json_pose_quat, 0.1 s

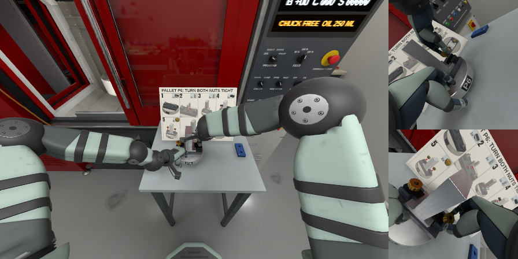R 549 -26 1003, 1 1 -100, 100 0 1, 11, tips 14 24 104, 13 57 105, 5 37 52, -9 36 47. L 478 54 950, 12 -17 -98, -87 46 -18, 26, tips 13 -13 104, 12 -66 105, 5 -37 62, -8 -34 55. Base. Head 0 43. Camera 134 1 1480, 73 0 -69, 0 -100 0
{"right": {"position": [0.549, -0.026, 1.003], "rotation": [0.000, 0.707, 0.707, 0.005], "gripper": 0.011, "thumb": [0.014, 0.024, 0.104], "index": [0.013, 0.057, 0.105], "middle": [0.005, 0.037, 0.052], "ring": [-0.009, 0.036, 0.047]}, "left": {"position": [0.478, 0.054, 0.950], "rotation": [0.007, -0.511, 0.853, -0.102], "gripper": 0.026, "thumb": [0.013, -0.013, 0.104], "index": [0.012, -0.066, 0.105], "middle": [0.005, -0.037, 0.062], "ring": [-0.008, -0.034, 0.055]}, "base": [0.000, 0.000, 0.000], "head": [0.001, 0.758]}

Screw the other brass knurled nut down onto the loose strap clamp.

{"right": {"position": [0.550, -0.025, 1.002], "rotation": [-0.031, 0.707, 0.706, 0.032], "thumb": [0.014, 0.023, 0.104], "middle": [0.005, 0.038, 0.052], "ring": [-0.009, 0.037, 0.047]}, "left": {"position": [0.474, 0.057, 0.934], "rotation": [-0.003, -0.512, 0.855, -0.082], "gripper": 0.011, "index": [0.013, -0.056, 0.104]}, "head": [-0.001, 0.757]}
